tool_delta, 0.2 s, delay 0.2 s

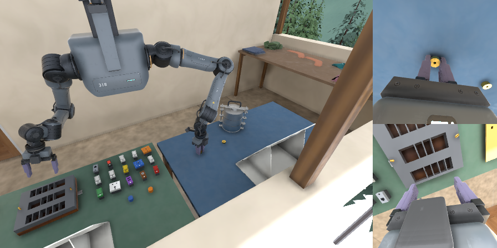R -694 686 556, -11 97 -22, -93 -18 -32, 94. L 63 818 804, 0 100 0, 69 0 72, 23. Base. Camera 835, -2 60 80, 100 3 0

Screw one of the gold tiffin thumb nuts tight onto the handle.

R500500500 L500502477500500500477 B500500500
